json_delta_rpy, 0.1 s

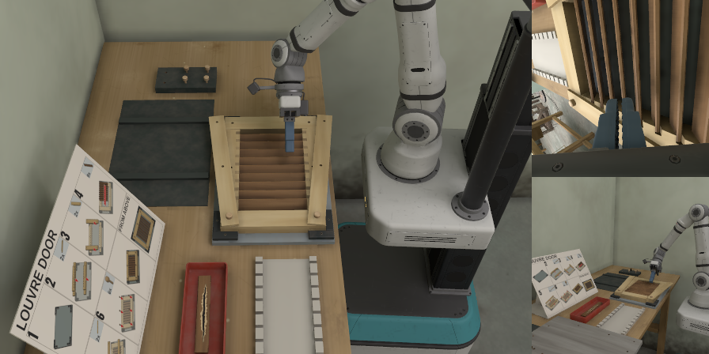R 372 78 71, -4 71 -71, 4 -71 -71, 4. Base. Camera 374 1135 1175, 3 -66 -75, -100 -5 0

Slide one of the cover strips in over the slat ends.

{"arm": {"position": {"x": -4.0, "y": -5.0, "z": 2.9}, "rotation": {"roll": -1.9, "pitch": 1.0, "yaw": -0.1}}}
